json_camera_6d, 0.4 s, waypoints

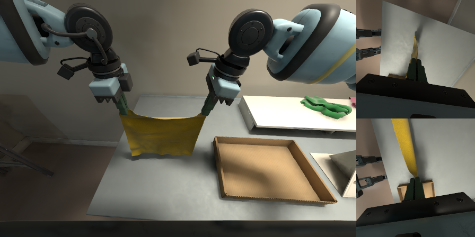R 85 -25 388, -23 67 71, 1 -73 69, 2. L -165 -27 388, 0 69 73, 0 -73 69, 2. Base. Head 0 46. Camera 574, 0 -70 -72
{"right": {"position": [0.085, -0.025, 0.388], "rotation": [-0.974, -0.161, -0.160, 0.007, -0.725, 0.689], "gripper": 0.002}, "left": {"position": [-0.165, -0.027, 0.388], "rotation": [-1.000, -0.003, 0.003, 0.004, -0.728, 0.686], "gripper": 0.002}, "base": [0.000, 0.000, 0.000], "head": [-0.001, 0.798]}

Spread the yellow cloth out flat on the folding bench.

{"right": {"position": [0.086, 0.018, 0.349], "rotation": [-0.978, -0.154, -0.137, -0.007, -0.637, 0.771], "gripper": 0.002}, "left": {"position": [-0.167, 0.016, 0.349], "rotation": [-1.000, -0.002, 0.003, 0.004, -0.635, 0.772], "gripper": 0.000}, "base": [0.000, 0.000, 0.000], "head": [-0.001, 0.798]}
